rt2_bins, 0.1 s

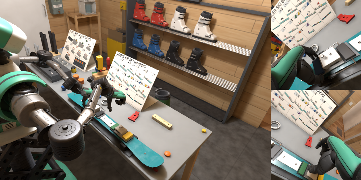R 432 -301 177, 2 1 -100, 100 1 2, 40, tips 15 9 124, 15 84 125, 6 44 74, -10 40 66, -22 39 60. L 415 -72 71, 0 2 -100, -100 1 0, 63, tips 15 -8 125, 24 -85 125, 6 -86 126, -10 -42 60, -22 -40 54. Base. Camera -91 -910 817, 62 56 -55, 69 -72 5

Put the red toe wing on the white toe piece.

0 128 128 128 128 128 128 150 128 128 128 128 128 128 128 128 128 128 128 128 128 128 128 128 128 130 128 128 128 86 128 128 128 128 128 128 128 128 128 128 128 129 128 128 129 128 128 128
